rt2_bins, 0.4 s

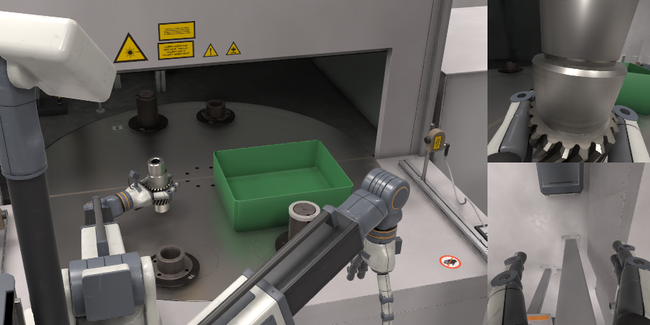R 545 68 255, 0 0 -100, 0 100 0, 126, tips 0 -75 146, 12 74 147, -12 74 147. L 269 846 92, 91 42 3, 42 -91 0, 16, tips 0 22 143, 12 -10 143, -12 -12 143. Camera 55 -813 1113, 22 84 -50, 97 -25 1

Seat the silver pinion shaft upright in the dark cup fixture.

0 128 128 128 128 128 128 0 128 128 128 128 128 128 128 128 128 128 128 127 125 132 128 253 128 128 128 128 128 128 128 128 128
